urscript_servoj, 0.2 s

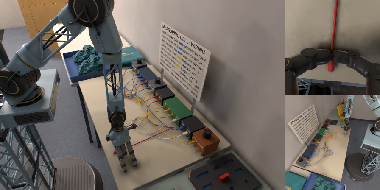R joints 23 46 0 134 -22 0 73, 458 -170 5, 0 0 -100, 28 -96 0, 0, tips 0 -14 158, 30 119 162, 0 9 160, -30 122 159. Torso joints 606. Base. Camera 413 -843 909, 19 76 -62, 97 -23 1
servoj([0.4038, 0.8003, 0.0007, 2.3390, -0.3896, 0.0013, 1.2775])
rq_move(255)
set_thumb([0.000, -0.014, 0.158])
set_index([0.030, 0.119, 0.162])
set_middle([0.000, 0.009, 0.160])
set_ring([-0.030, 0.122, 0.159])
set_torso([0.606])
set_base([0.000, 0.000, 0.0000])

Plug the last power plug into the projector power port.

servoj([0.4058, 0.7945, 0.0029, 2.3409, -0.3895, 0.0053, 1.2767])
set_thumb([0.000, -0.011, 0.156])
set_index([0.030, 0.119, 0.161])
set_middle([0.000, 0.003, 0.157])
set_ring([-0.030, 0.117, 0.163])
set_base([0.000, 0.000, 0.0002])
